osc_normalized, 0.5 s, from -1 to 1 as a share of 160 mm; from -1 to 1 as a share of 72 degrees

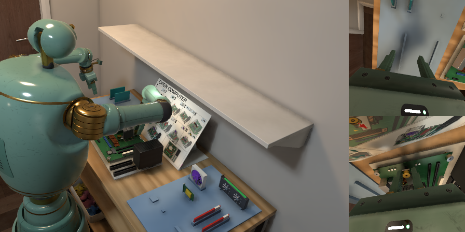R 495 -37 61, -28 9 -96, -29 -96 -1, 25. L 487 326 147, 20 -4 -98, -23 -97 0, 60. Base. Camera -404 -942 964, 68 51 -53, 66 -75 11

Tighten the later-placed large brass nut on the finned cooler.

[0.006, 0.068, 0.000, 0.000, 0.000, 0.000, 0.57, 0.000, 0.000, 0.000, 0.000, 0.000, 0.000, -0.08, 0.000, -0.001, -0.001]
